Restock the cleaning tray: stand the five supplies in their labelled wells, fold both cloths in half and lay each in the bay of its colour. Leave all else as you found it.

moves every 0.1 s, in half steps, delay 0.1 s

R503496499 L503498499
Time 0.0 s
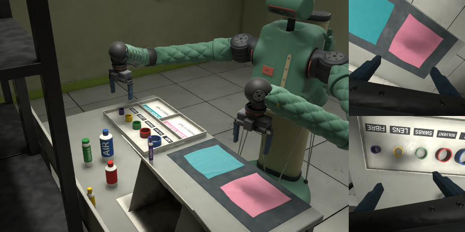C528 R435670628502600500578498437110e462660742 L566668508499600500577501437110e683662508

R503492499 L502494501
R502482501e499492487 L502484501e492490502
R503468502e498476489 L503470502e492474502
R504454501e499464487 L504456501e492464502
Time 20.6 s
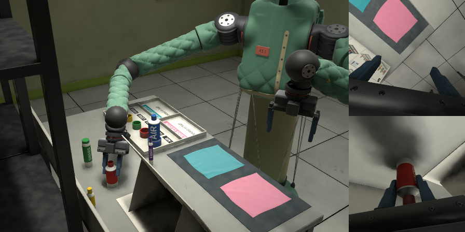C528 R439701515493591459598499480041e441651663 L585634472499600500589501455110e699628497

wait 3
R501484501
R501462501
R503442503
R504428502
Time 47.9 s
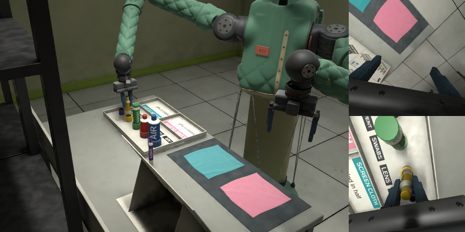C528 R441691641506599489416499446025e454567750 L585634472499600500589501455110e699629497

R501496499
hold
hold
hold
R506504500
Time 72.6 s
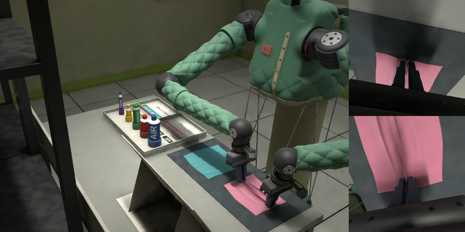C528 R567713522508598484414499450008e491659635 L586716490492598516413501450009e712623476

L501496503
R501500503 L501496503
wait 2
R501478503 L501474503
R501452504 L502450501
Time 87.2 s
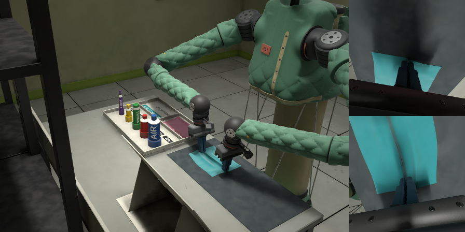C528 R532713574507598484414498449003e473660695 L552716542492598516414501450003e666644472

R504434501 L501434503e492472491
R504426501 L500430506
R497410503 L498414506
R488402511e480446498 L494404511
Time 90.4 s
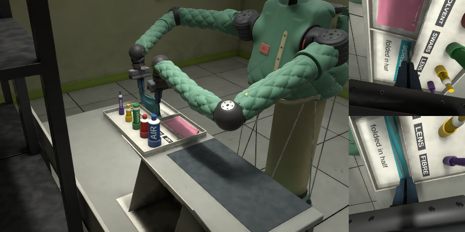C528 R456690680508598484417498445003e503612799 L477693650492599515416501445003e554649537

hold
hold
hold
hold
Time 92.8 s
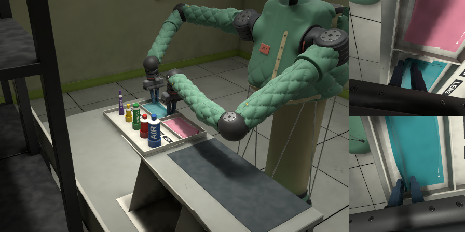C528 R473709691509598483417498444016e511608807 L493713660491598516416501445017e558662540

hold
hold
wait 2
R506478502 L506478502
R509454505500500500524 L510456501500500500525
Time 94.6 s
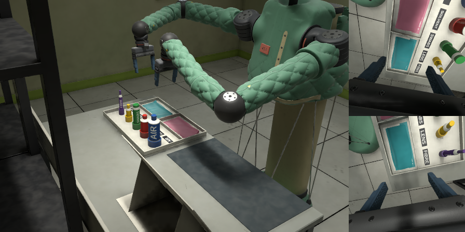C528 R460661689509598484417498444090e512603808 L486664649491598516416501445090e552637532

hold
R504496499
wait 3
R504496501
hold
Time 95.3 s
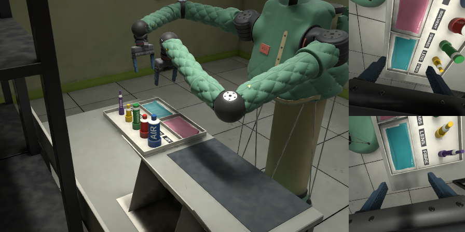C528 R459661689509598484417498444090e512603808 L486664649491598516416501445090e552637532

hold
hold
hold
hold
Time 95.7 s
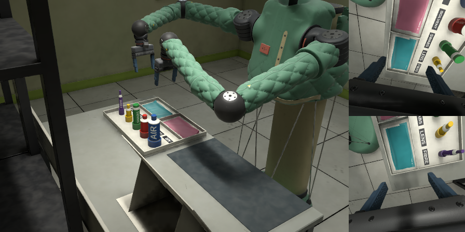C528 R460661689509598484417498444090e512603808 L486664649491598516416501445090e552637532

hold
hold
hold
hold
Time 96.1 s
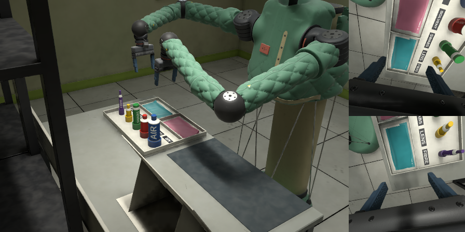C528 R460661689509598484417498444090e512603808 L486664649491598516416501445090e552637532

done
